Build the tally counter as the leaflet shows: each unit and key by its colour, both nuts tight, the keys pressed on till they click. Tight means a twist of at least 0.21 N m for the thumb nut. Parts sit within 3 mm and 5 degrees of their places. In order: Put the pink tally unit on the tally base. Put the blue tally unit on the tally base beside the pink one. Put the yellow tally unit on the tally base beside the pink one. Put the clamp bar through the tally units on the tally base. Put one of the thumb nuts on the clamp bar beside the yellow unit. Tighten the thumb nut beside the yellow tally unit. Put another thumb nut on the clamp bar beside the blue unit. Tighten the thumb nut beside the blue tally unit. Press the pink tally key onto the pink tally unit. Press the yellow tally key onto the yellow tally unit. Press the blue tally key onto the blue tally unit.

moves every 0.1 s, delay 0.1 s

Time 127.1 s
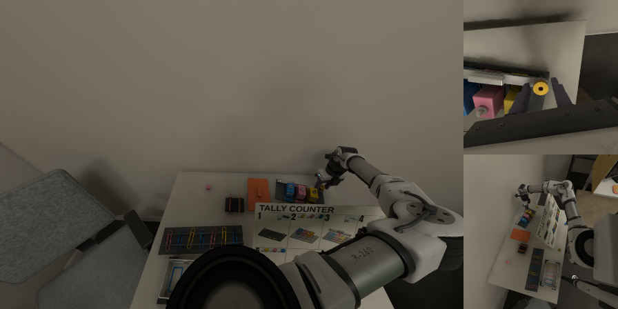C545 R611667358501600500599499512042e587576277

hold
R500500500500500500495
hold
R500500500500500500495
hold
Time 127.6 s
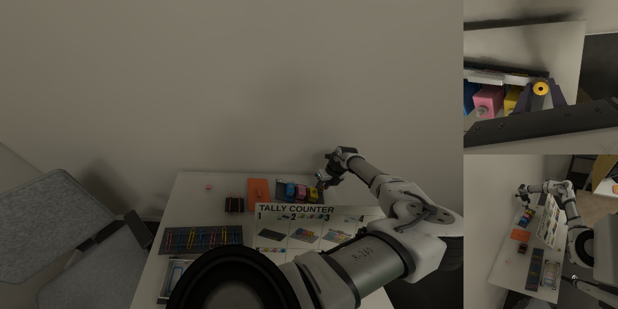C545 R611667358501600500599499512032e587576277

R500500500500500500495
hold
hold
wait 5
R500500500500509500500
R500500500500525500500
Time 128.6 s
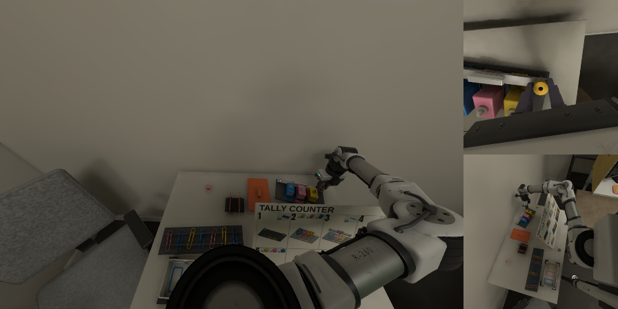C545 R611667358501600500599499511027e587576277

R500500500500537500500
R500500500500541500500
R500500500500541500500
R500500500500541500500
R500500500500542500500
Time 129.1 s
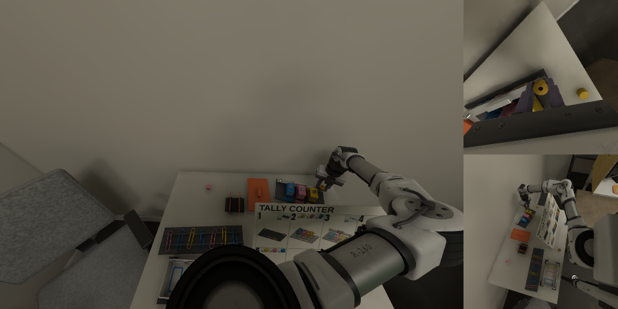C545 R611667358500600500585500447027e587574278

R500500500500542500500
R500500500500542499500
R500500500500541499500
R500500500500541500500
R500500500500542500500
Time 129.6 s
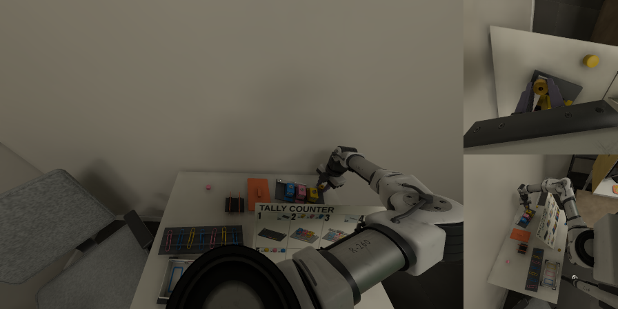C545 R611667358501600500527499404027e586571279

R500500500500542500500
R500500500500542500500
R500500500500541499500
R500500500500541499500
R500500500500542500500
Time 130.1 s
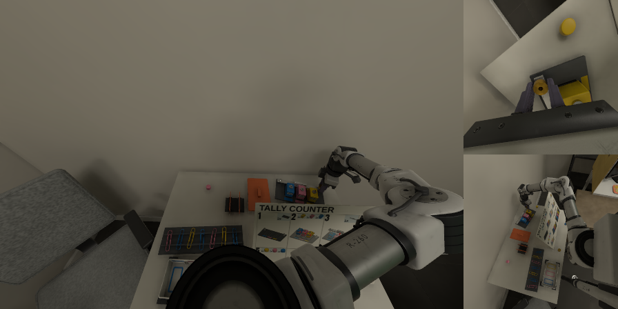C545 R611667358501600499454500411027e585569281

R500500500500542500500
R500500500500542500500
R500500500500541500500
R500499500500541500500
R500499500500533500500
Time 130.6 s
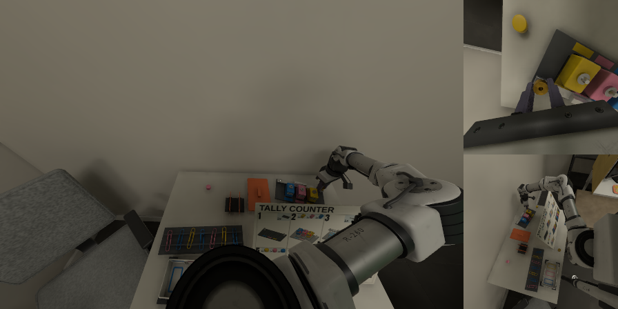C545 R611667358500600499406500466027e584566283

R500499500500517500500
hold
hold
R500500500500500500515
hold
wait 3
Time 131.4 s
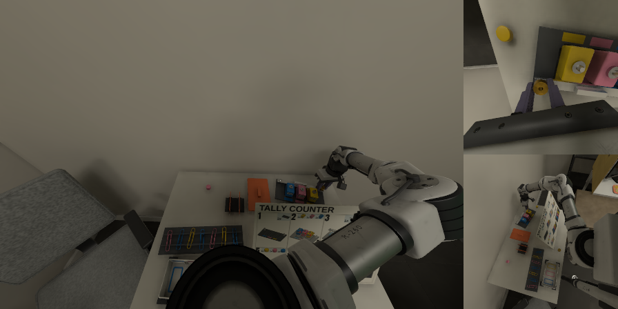C545 R611667358500600499401500488030e583564284

hold
hold
hold
R500500500500487500500
R500500500500463500500
R500500499500445500500
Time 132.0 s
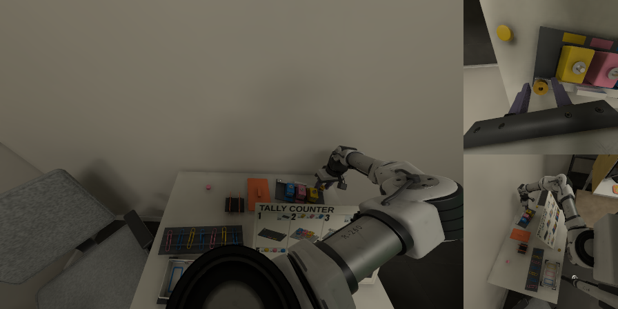C545 R611667358500600499402500482042e583565284

R500500500500438500500
R500500500500437501500
R500500500499437501500
R500500500500437500500
R500500500500438500500
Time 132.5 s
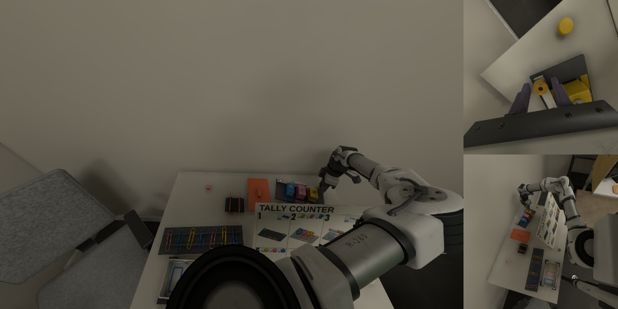C545 R611667357500600499468499405042e585569281

R500500500500438500500
R500501500500437500500
R500501500500437500500
R500500500500438500500
R499500500500438501500
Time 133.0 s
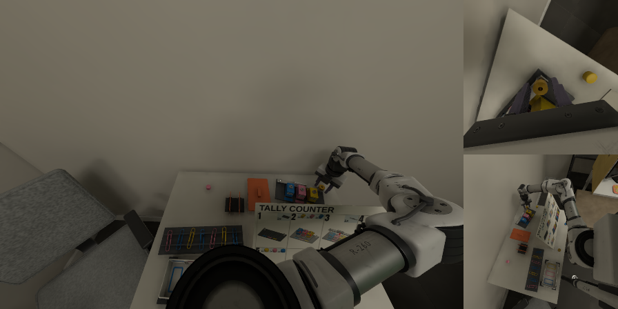C545 R611667357501600499571499430042e586573278

R500500500500437501500
R501500500500450500500
R500500500500475500500
R499500501500493500500
hold
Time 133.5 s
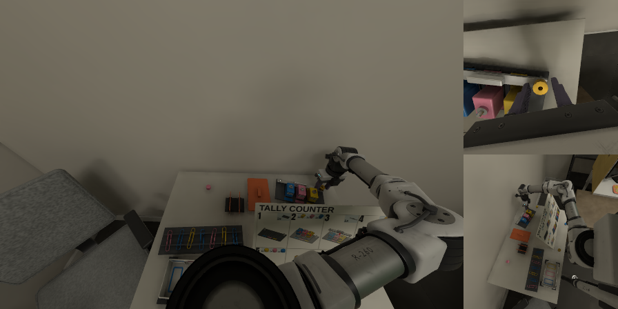C545 R611667357501600500599499511042e587576276

hold
hold
R500500500500500500495
hold
hold
R500500500500500500495
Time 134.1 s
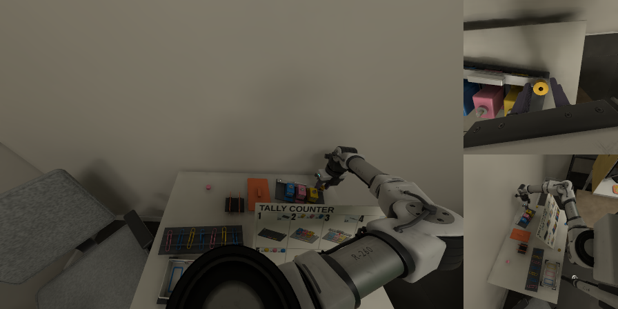C545 R611667358501600500599499512037e587576277

hold
R500500500500500500495
hold
R500500500500501500495
hold
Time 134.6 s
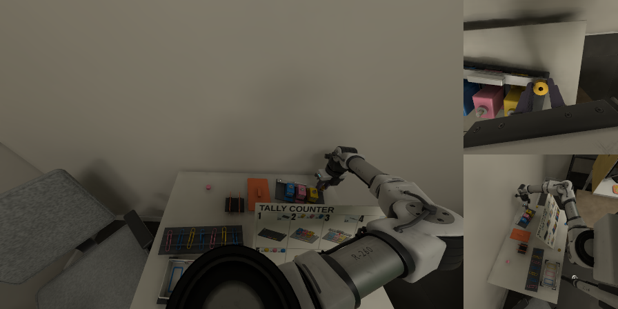C545 R611667358501600500599499512027e587576277

R500500500500500500500
hold
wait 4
R500500500500509500500
R500500500500525500500
R500500500500537500500
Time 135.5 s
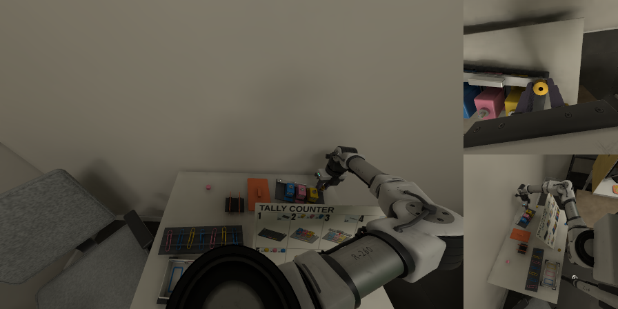C545 R611667358501600500600499503027e587576277

R500500500500541500500
R500500500500541500500
R500500500500541499500
R500500500500542499500
R500500500500542500500
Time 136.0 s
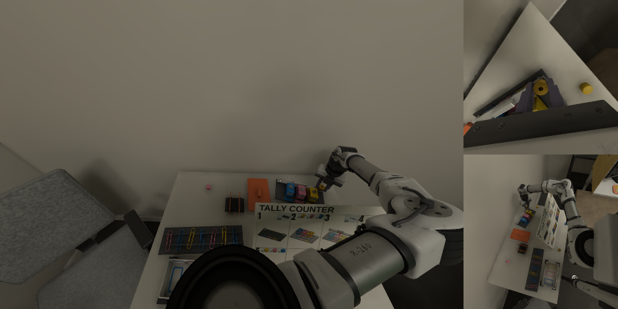C545 R611667358501600499576499435027e587574278

R500500500500542500500
R500500500500541500500
R500500500500541499500
R500500500500542499500
R500500500500542500500
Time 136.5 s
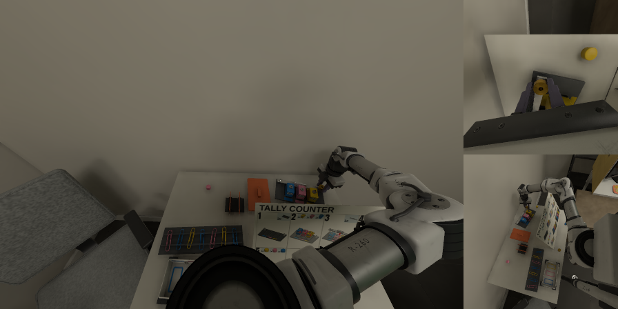C545 R611667358501600499512499401027e586571280

R500500500500542500500
R500500500500541500500
R500500500500541500500
R500500500500542500500
R500500500500542500500
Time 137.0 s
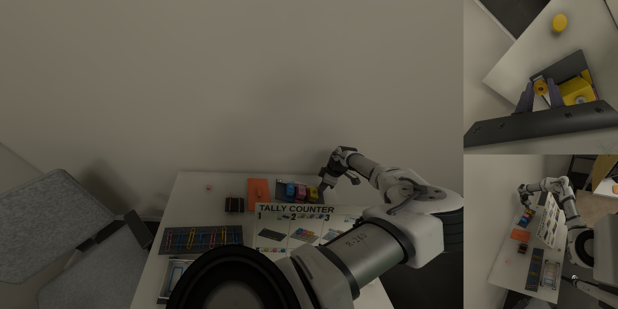C545 R611667357500600499441499419027e585568281

R500500500500541500500
R500500500500541499500
R500500500500542499500
R500500500500533500500
R500500500500517500500
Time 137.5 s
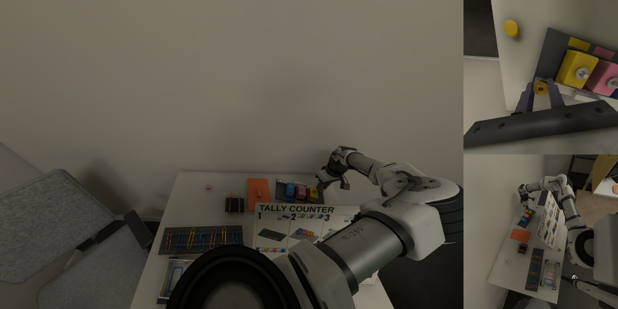C545 R611667357500600499402500480027e583565283

hold
hold
R500500500500500500515
hold
hold
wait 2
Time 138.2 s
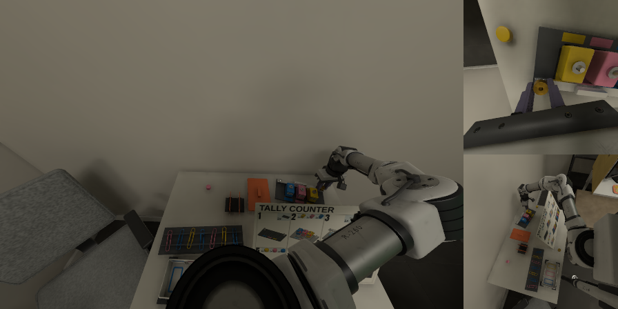C545 R611667357500600499401500489027e583564284

hold
hold
hold
R500500500500487500500
R500500500500463500500
R500500500500445500500
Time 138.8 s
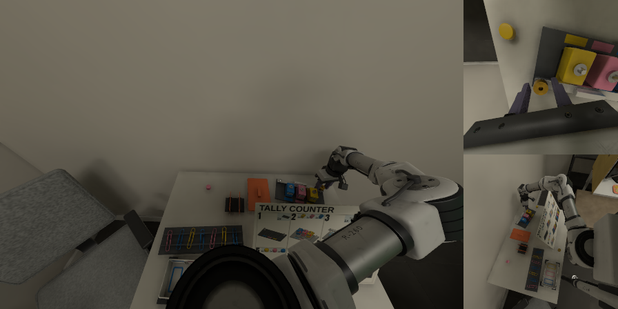C545 R611667357500600499403500476042e583565284

R500500500500438500500
R500501500500437501500
R500500500499437500500
R499500500500437500500
R500500500500437500500
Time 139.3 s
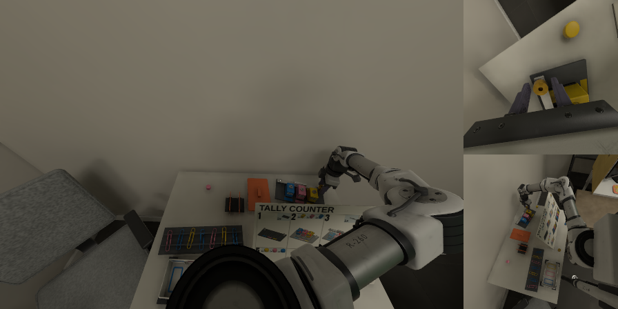C545 R611667358501600499478499402042e585569281

R501500499500438500500
R500500500500438500500
R499500501500438501500
R500500501499437500500
R500500500500437500500
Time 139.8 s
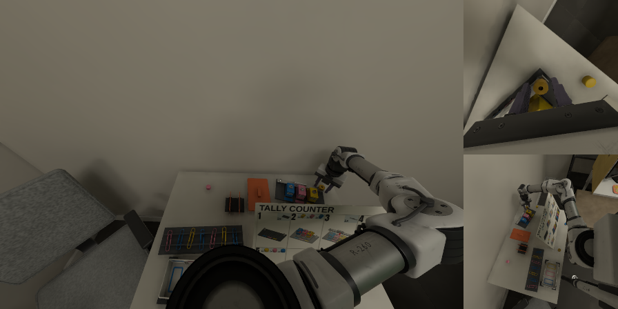C545 R611667358500600499578499438042e587573278

R500501499500437500500
R501500500500451500500
R500500501500475500500
hold
hold
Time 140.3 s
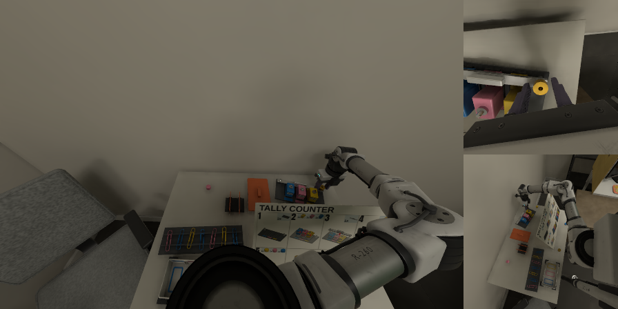C545 R611667358501600500599499512042e587576277

hold
hold
R500500500500500500495
hold
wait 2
R500500500500500500495
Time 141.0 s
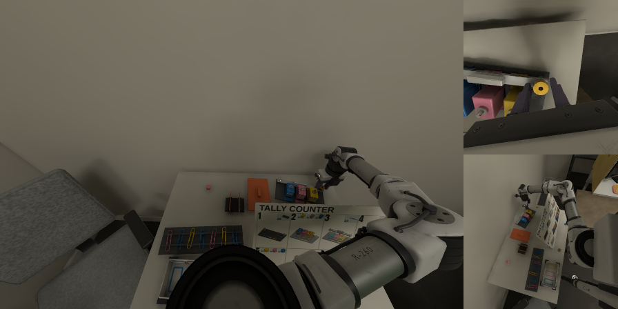C545 R611667358501600500599499511037e587576277

hold
R500500500500500500495
hold
R500500500500500500495
hold
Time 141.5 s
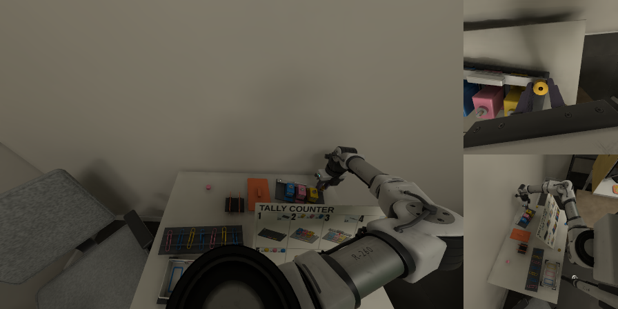C545 R611667358501600500599499511027e587576277

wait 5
R500500500500509500500
R500500500500525500500
R500500500500537500500
R500500500500541500500
R500500500500541500500
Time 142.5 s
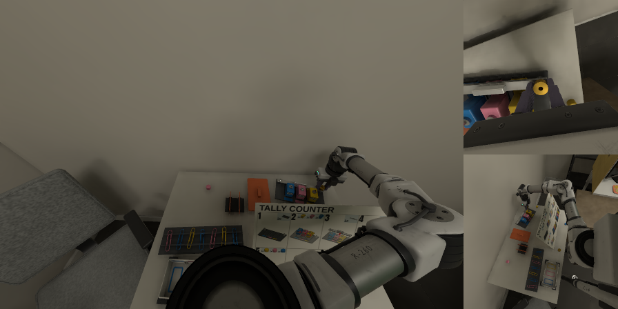C545 R611667358501600500598499481027e587575277

R500500500500541500500
R500500500500542500500
R500500500500542500500
R500500500500542500500
R500500500500541499500
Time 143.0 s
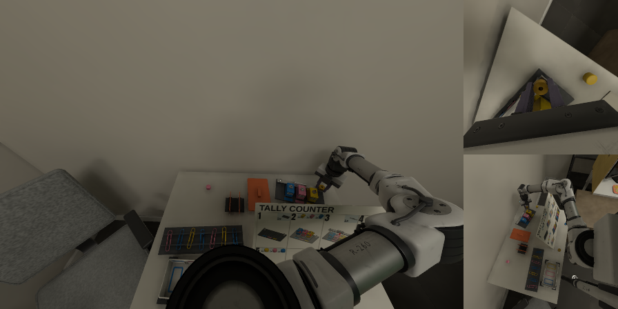C545 R611667358500600499559499420027e586573279

R500500500500541499500
R500500500500542500500
R500500500500542500500
R500500500500542500500
R500500500500541500500
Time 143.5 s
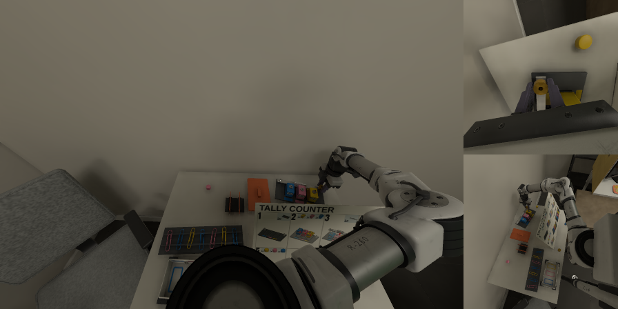C545 R611667358500600499489499401027e585570280

R500500500500541500500
R500500500500542499500
R500500500500542499500
R500500500500541500500
R500500500500541500500
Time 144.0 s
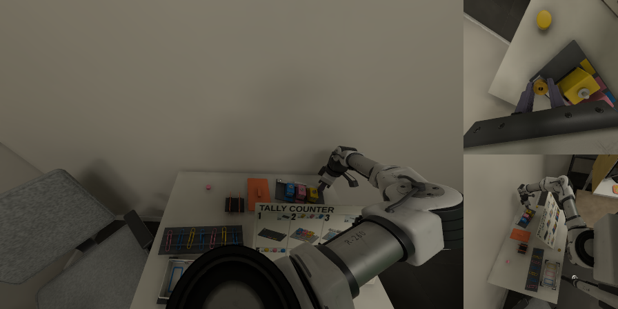C545 R611667358500600499424500435027e584567282

R500500500500542500500
R500500500500533500500
R500500500500517500500
hold
hold
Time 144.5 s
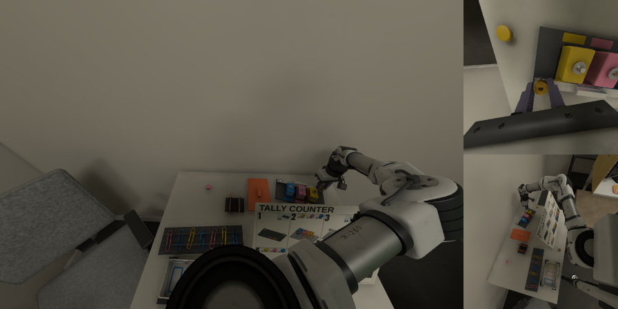C545 R611667358500600499401499488027e583565284

R500500500500500500515
hold
hold
hold
hold
hold
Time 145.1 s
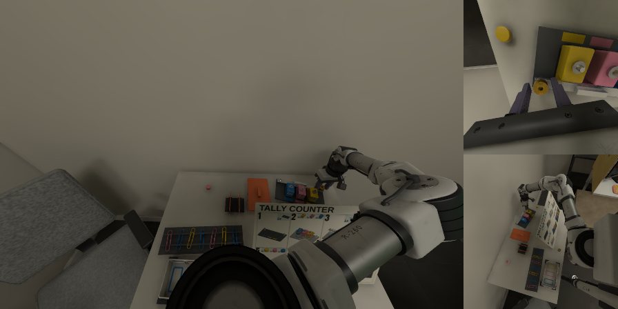C545 R611667358500600499401499489042e583565284

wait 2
R500500500500487500500
R500500500500463500500
R500500500500445500500
R500500500500438501500
R500501500500437501500
